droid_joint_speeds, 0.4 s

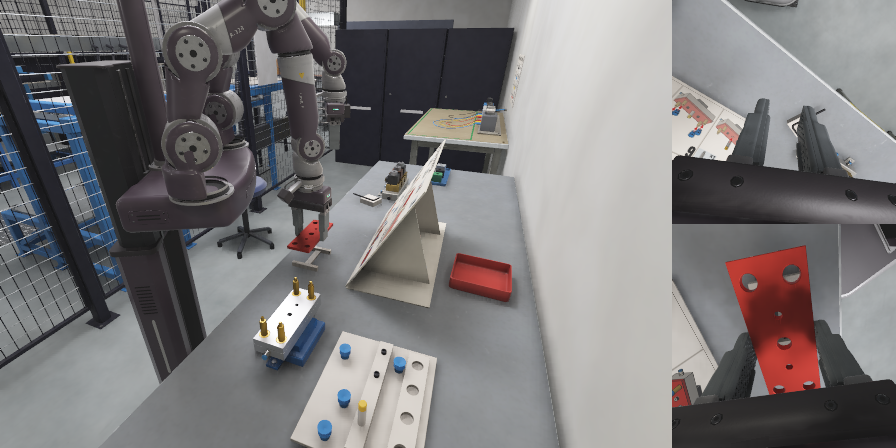R joints -13 10 37 126 0 6 -47, 292 -136 933, 1 0 -100, -87 50 0, 58. L joints -10 6 18 110 0 46 7, 386 134 1086, -1 0 -100, 5 100 0, 30. Torso joints 760. Base. Camera 247 -892 1353, 13 88 -47, 99 -14 0

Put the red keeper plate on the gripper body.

[0.32, -0.44, -0.29, 0.26, 0.00, 0.47, -0.32, 0.49, 0.00, 0.01, 0.00, -0.01, 0.00, 0.00, 0.00, 0.69, 0.000, 0.000, 0.000, 0.000]
